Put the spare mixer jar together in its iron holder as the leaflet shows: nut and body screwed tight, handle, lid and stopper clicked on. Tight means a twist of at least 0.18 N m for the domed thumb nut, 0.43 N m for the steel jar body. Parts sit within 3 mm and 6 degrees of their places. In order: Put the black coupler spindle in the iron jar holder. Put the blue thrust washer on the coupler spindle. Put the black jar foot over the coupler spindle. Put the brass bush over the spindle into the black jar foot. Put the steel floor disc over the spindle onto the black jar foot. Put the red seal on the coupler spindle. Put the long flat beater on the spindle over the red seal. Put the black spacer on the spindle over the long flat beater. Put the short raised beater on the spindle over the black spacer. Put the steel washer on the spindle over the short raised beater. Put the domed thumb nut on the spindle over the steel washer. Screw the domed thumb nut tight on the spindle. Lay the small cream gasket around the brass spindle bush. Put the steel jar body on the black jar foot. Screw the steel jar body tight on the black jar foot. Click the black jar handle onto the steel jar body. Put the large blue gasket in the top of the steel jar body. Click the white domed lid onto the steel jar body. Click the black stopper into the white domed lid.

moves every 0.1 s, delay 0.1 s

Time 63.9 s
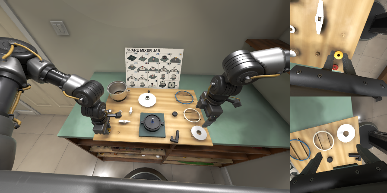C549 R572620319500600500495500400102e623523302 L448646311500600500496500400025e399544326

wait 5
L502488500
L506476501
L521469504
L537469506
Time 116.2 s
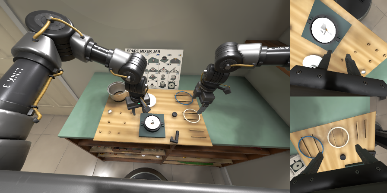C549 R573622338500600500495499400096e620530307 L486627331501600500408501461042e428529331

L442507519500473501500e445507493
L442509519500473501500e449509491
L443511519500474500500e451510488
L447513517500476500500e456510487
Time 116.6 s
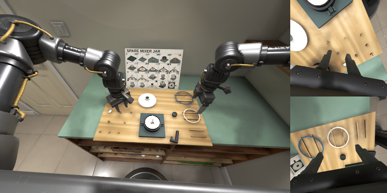C549 R573622338500600500495500400096e620530307 L465629338500600500426500432042e411532329

L455513514500479500500
L466512511500484501500
L477512508500489501500
L488509505500494500500
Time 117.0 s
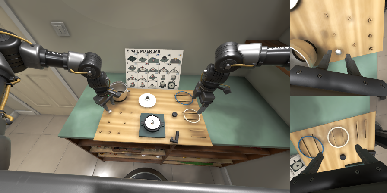C549 R573622338500600500495500400096e620530307 L446635344500600500450500413042e396537324

L496504502
hold
hold
hold
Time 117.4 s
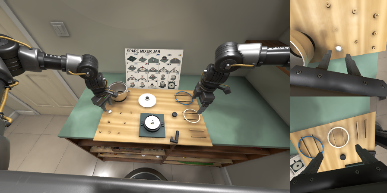C549 R573622338500600500495500400096e620530307 L442637345501600500455500411042e393539323

hold
L500504500500494500500
L500510500500487500500
L500518500500485501500
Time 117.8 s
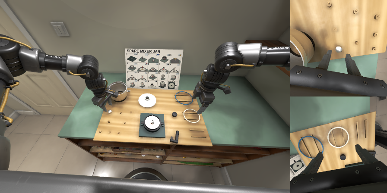C549 R573622338500600500495500400096e620530307 L442639345500600500463500407042e393540323

L500522500500487500500
L500522500500492500500
L500517500
L500512500
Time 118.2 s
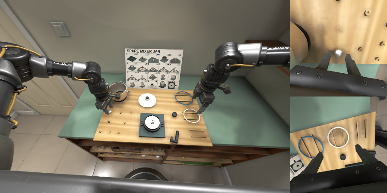C549 R573622338500600500495500400096e620530307 L442647345500600500475500403042e394546324

L500507499
L500503500
hold
L500500500
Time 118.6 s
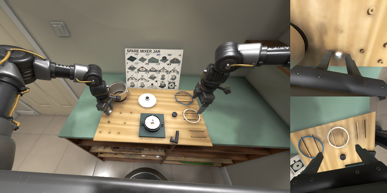C549 R573622338500600500495500400096e620530307 L442650346500600500475500403042e395548325

L500500500500500500460
L500500500500500500460
L500500500500500500460
hold
hold
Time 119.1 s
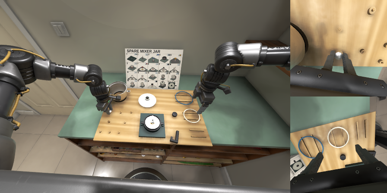C549 R573622338500600500495500400096e620530307 L442650346500600500475500403024e395548325

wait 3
L502489499500499500500e501489500
L505478498500497500500
L518470494500491500500
L532470488500484500500
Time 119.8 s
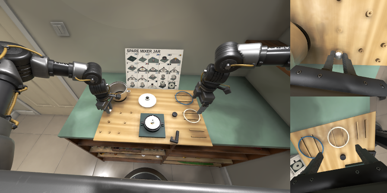C549 R573622338500600499495499400096e620530307 L443646345500600500476500403024e395545324

L545472484500478500500
L553475482500474500500
L557479481499472500500e548487513
L558481480499471500500e553485511
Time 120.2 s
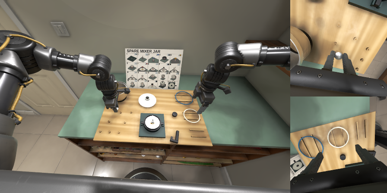C549 R573622338500600500495500400096e620530307 L460634340500600501505501400024e406539328

L559483480499471500500e556482508
L558485479500470500500e557485505
L558488480500470500500e556492502
L557490480500471500500e553498500
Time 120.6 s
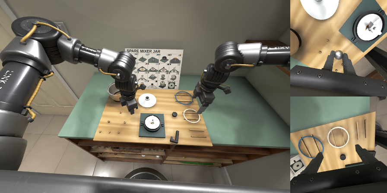C549 R573622338500600500495499400096e620530307 L484627331500600500546500411024e429532332

L552493482500474499500e550501497
L543497485500478499500
L531502489500484500500
L520504493500489500500
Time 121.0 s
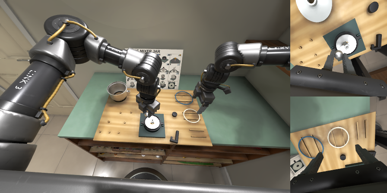C549 R573622338500600500495500400096e620530307 L505624324500600500575500434024e449532331

L510503497
L503501499500498499500
hold
L499500500
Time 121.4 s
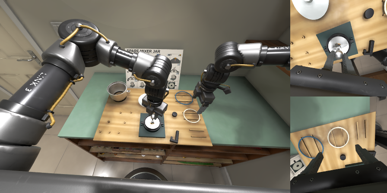C549 R573622338500600500495500400096e620530307 L511625322500600500581500442024e455534330

hold
L500503500
L500510500
L500513500
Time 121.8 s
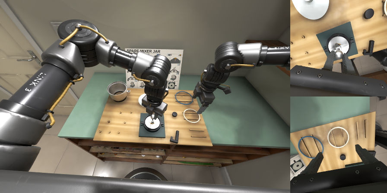C549 R573622338500600500495500400096e620530307 L511626322500600500581500442024e455536331

L500512500
L500508500
L500505500
L500504500
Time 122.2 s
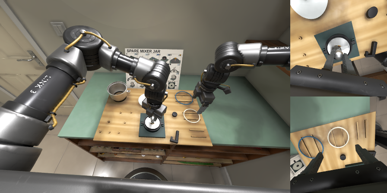C549 R573622338500600500495499400096e620530307 L511630322500600500581500442024e456538331

L500504500
L500503499
hold
hold
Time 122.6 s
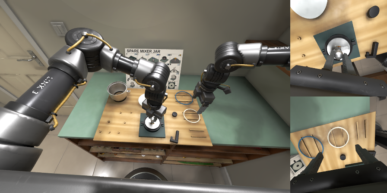C549 R573622338500600500495500400096e620530307 L511632322500600500581500442024e456539331

L500501500500525500500
L499501500500549500500e502489498
L499501500500562500500
L499501500500563500500
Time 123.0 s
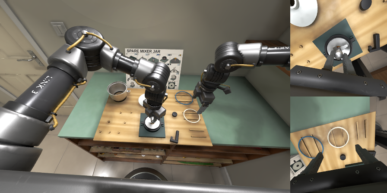C549 R573622338500600500495500400096e620530307 L511632322500600500549500413024e457536331

L500501500500563500500e506487496
L500501501500562500500
L500501501500562500500
L500501501500561500500e507487495
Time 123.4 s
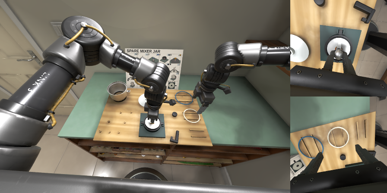C549 R573622338500600500495500400096e620530307 L511632322500600500473500404024e458532329

L500501501500561500500
L500501500501562500500
L500501500501562500500
L500501501500562500500e508487494
